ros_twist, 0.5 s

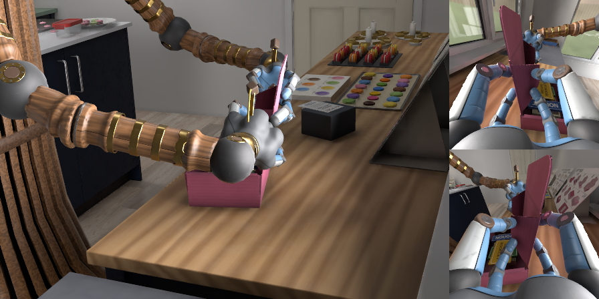R 738 -94 975, -16 98 -13, 65 1 -76, 53, tips 0 -36 179, 44 0 179, 0 36 179, -38 0 178. L 692 97 974, 30 -95 -13, -58 -29 76, 50, tips 0 35 179, 41 -1 179, 0 -35 180, -34 0 179. Base. Camera 1202 -1338 1411, -38 86 -34, 92 39 -5

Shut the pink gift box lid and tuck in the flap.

right_twist: {linear: {x: 0.004, y: 0.010, z: 0.008}, angular: {x: 0.06, y: 0.02, z: 0.04}}
right_gripper: {position: 0.045}
right_thumb: {thumb_x: 0.000, thumb_y: 0.006, thumb_z: 0.001}
right_index: {index_x: -0.005, index_y: -0.001, index_z: 0.000}
right_middle: {middle_x: 0.000, middle_y: 0.000, middle_z: -0.001}
right_ring: {ring_x: 0.004, ring_y: 0.000, ring_z: 0.000}
left_twist: {linear: {x: 0.012, y: -0.007, z: 0.010}, angular: {x: -0.04, y: -0.02, z: -0.04}}
left_gripper: {position: 0.040}
left_thumb: {thumb_x: 0.000, thumb_y: -0.015, thumb_z: -0.001}
left_index: {index_x: 0.000, index_y: 0.000, index_z: 0.000}
left_middle: {middle_x: 0.000, middle_y: -0.005, middle_z: 0.000}
left_ring: {ring_x: 0.015, ring_y: 0.000, ring_z: 0.000}
cmd_vel: {linear: {x: 0.000, y: 0.000}, angular: {z: 0.000}}
